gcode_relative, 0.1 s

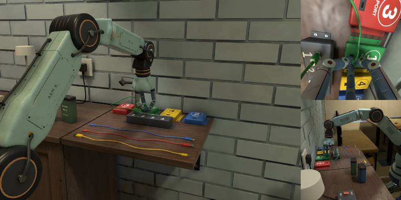R 601 -147 837, 15 0 -99, 87 -47 14, 2, tips 0 -3 144, 2 13 146, -10 6 146. Base. Camera -417 -411 1159, 94 22 -26, 23 -97 1

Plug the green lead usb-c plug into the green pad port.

G91 G1 X0.5 Y-0.4 Z1.8 A-0.1 B1.2 C-0.4 S0.0
M100 (thumb) 0.0 -17.7 9.9
M100 (index) 14.6 8.3 9.6
M100 (middle) 2.3 -1.4 1.4
